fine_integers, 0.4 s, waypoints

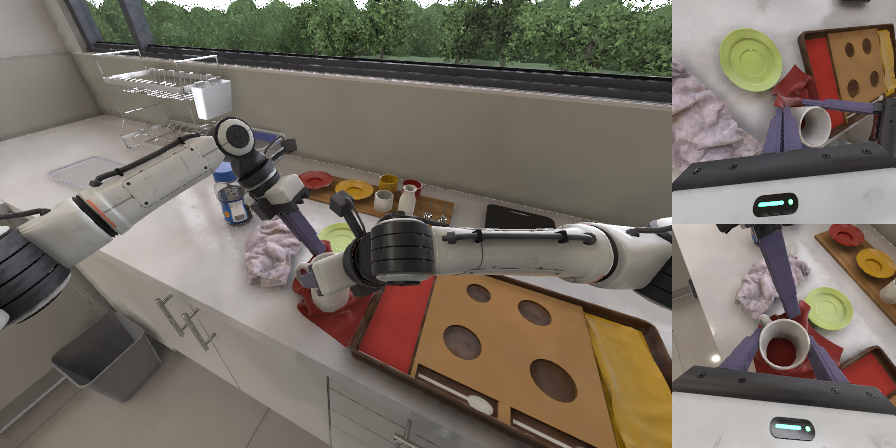R 496 -6 72, 56 30 -77, 44 -90 -3, 79. L 549 13 85, -11 -50 -86, -57 -67 46, 2. Base. Head -3 39. Camera 155 -5 468, 78 -4 -63, -5 -100 0
49562,-585,7160,-27259,-6215,-9759,7909,54935,1343,8457,24724,-8251,796,187,0,0,0,-531,6802

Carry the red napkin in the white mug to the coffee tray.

49383,-745,6271,-27439,-6187,-9500,6933,54992,1339,9879,24728,-8216,814,0,-2,-2,-3,-537,6804
